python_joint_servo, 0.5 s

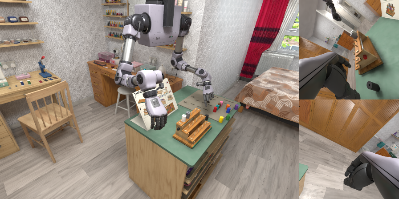R joints 11 25 104 18 -78 14, 530 -410 1057, 0 0 -100, 99 -14 0, 3, tips 15 37 125, 21 56 125, 5 55 125, -12 57 122, -30 57 109. L joints -19 10 110 48 -50 -77, 390 221 890, 42 0 -91, -47 85 -22, 54, tips 15 -3 126, 25 -92 127, 5 -53 106, -11 -40 66, -27 -38 60. Torso joints 783. Base. Camera 945 -786 1510, -69 53 -49, 60 80 2
right.servo_j([0.188, 0.437, 1.820, 0.319, -1.359, 0.237])
right.gripper.move(0.003)
right.move_thumb(0.015, 0.037, 0.125)
right.move_index(0.021, 0.056, 0.125)
right.move_middle(0.005, 0.055, 0.125)
right.move_ring(-0.012, 0.057, 0.122)
right.move_little(-0.030, 0.057, 0.109)
left.servo_j([-0.332, 0.172, 1.918, 0.831, -0.873, -1.346])
left.gripper.move(0.054)
left.move_thumb(0.015, -0.003, 0.126)
left.move_index(0.025, -0.092, 0.127)
left.move_middle(0.005, -0.053, 0.106)
left.move_ring(-0.011, -0.040, 0.066)
left.move_little(-0.027, -0.038, 0.060)
torso.move(0.783)
base.move(0.000, 0.000, 0.000)

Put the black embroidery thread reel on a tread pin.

right.gripper.move(0.004)
right.move_thumb(0.014, 0.038, 0.124)
right.move_middle(0.005, 0.056, 0.125)
left.gripper.move(0.096)
left.move_thumb(0.015, 0.013, 0.123)
left.move_index(0.026, -0.105, 0.125)
left.move_middle(0.005, -0.106, 0.125)
